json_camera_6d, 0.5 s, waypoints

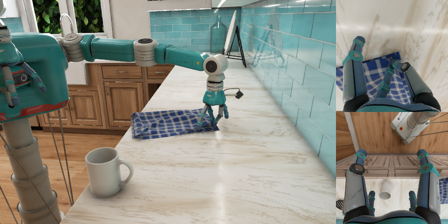R -396 -46 626, 3 93 36, 81 -23 53, 126, tips 0 -73 123, 72 0 123, 0 72 123, -72 0 123. L 171 36 928, 3 93 36, 61 27 -74, 0, tips 0 6 125, 75 0 122, 0 -1 126, -76 0 121. Camera 401, -3 -93 -36
{"right": {"position": [-0.396, -0.046, 0.626], "rotation": [-0.583, -0.275, 0.764, 0.812, -0.235, 0.535], "gripper": 0.126, "thumb": [0.000, -0.073, 0.123], "index": [0.072, 0.000, 0.123], "middle": [0.000, 0.072, 0.123], "ring": [-0.072, 0.000, 0.123]}, "left": {"position": [0.171, 0.036, 0.928], "rotation": [0.790, -0.244, 0.563, 0.613, 0.271, -0.742], "gripper": 0.000, "thumb": [0.000, 0.006, 0.125], "index": [0.075, 0.000, 0.122], "middle": [0.000, -0.001, 0.126], "ring": [-0.076, 0.000, 0.121]}}

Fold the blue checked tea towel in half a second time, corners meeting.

{"right": {"position": [-0.396, -0.046, 0.626], "rotation": [-0.583, -0.274, 0.765, 0.812, -0.235, 0.535], "gripper": 0.126, "thumb": [0.000, -0.073, 0.123], "index": [0.072, 0.000, 0.123], "middle": [0.000, 0.072, 0.123], "ring": [-0.072, 0.000, 0.123]}, "left": {"position": [0.176, 0.045, 0.931], "rotation": [0.793, -0.260, 0.551, 0.607, 0.254, -0.753], "gripper": 0.000, "thumb": [0.000, 0.015, 0.122], "index": [0.091, 0.000, 0.113], "middle": [0.000, -0.010, 0.122], "ring": [-0.090, 0.000, 0.113]}}
